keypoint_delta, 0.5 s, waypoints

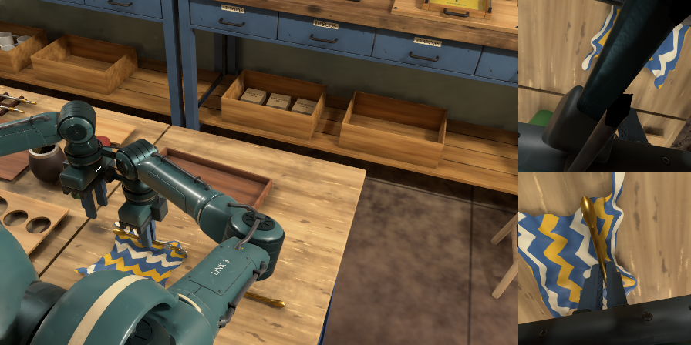R -201 783 730, 0 100 0, 32 0 95, 7. L -308 729 767, 0 100 0, -32 0 -95, 30. Base. Camera 816, 2 63 77, 100 -4 0

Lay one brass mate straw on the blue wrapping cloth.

R499511499501501505498501496 B500500500
